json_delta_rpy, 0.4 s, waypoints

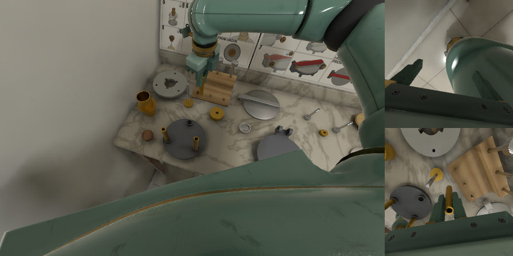R 487 -146 956, 1 0 -100, 59 -81 0, 16. L 118 235 468, 0 0 -100, 0 -100 0, 110. Base. Head -15 64. Camera 126 -16 1351, 42 -11 -90, -26 -97 0

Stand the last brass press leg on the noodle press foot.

{"right": {"position": {"x": -70.9, "y": 46.2, "z": -0.8}, "rotation": {"roll": 0.0, "pitch": 0.3, "yaw": 0.0}, "grip": 0.09}, "left": {"position": {"x": 0.0, "y": 0.1, "z": 0.0}}, "base": {"forward": 0.2, "left": 0.0, "turn_left": 0.0}, "head": {"pan": 0.0, "tilt": -0.1}}
